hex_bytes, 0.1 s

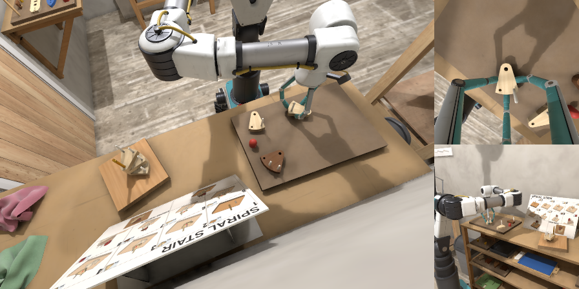R 213 582 402, 0 100 0, -84 0 -55, 40, tips 0 -27 198, 23 15 198, -22 13 198. Base. Camera 621, -9 90 43, 100 10 0

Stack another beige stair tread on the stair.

7FE807708800800800DB4800800800800800800800800800800800800
